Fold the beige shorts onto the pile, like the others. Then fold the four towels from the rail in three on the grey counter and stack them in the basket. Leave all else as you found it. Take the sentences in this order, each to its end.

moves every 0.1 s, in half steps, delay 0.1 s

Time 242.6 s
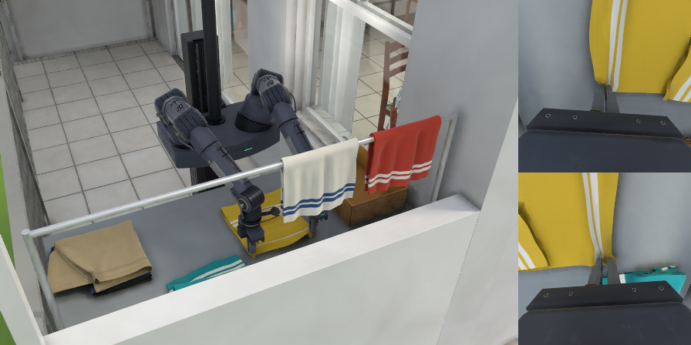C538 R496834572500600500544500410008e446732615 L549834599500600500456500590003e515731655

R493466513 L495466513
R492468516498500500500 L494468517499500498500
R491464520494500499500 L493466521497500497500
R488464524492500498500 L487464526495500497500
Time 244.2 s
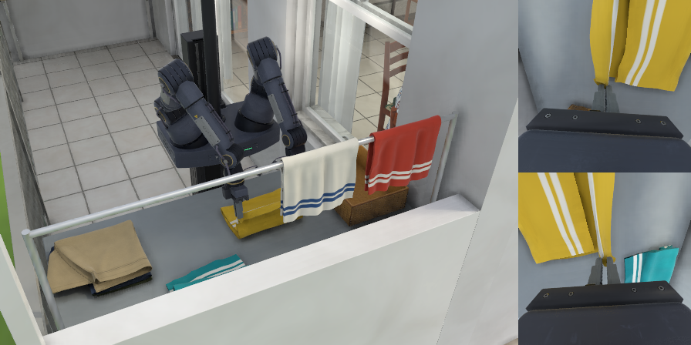C538 R484816597510597479543476413008e435697636 L537816625511597479457523587003e503696679

R481498543490500498500 L481498543491500496500
R481502541491500496500 L481500541491500496500
R482508539491500496500 L481506541491500494500
R482512537493500496500 L482512539491500496500
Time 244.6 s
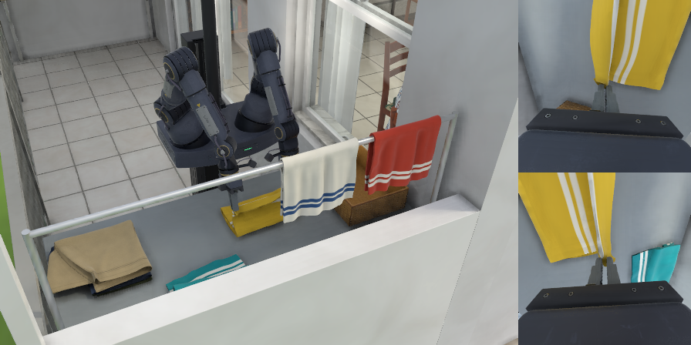C538 R480816605513595472542469415008e442692646 L533816633514595472458531585003e504692684

R484518537493500496500 L484518537491500496500
R485522535492500498500e611512582 L487520536493500496500
R485524533490500498500e610526579 L487524534493500496500
R484524531490500498500e593536565 L485526533493500496500
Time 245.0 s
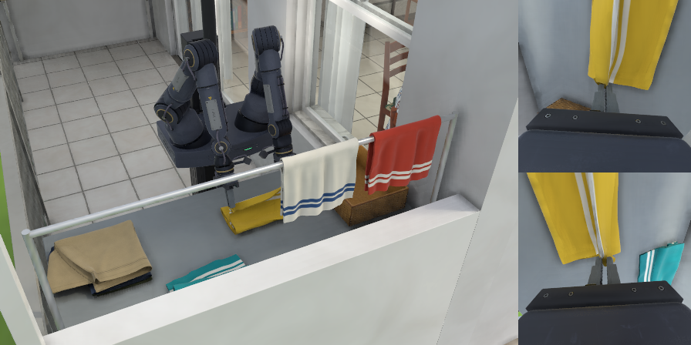C538 R476820613516593467541463417008e462694662 L529820641517593467459537583003e509692684

R483522525492500498500e573538547 L484524529493500496500e535516484
R485522525495500497500e558536533 L487522528493500496500
R487524526495500497500e545534519 L489522526495500497500
R486524523494500499500e538534514 L488522524495500497500
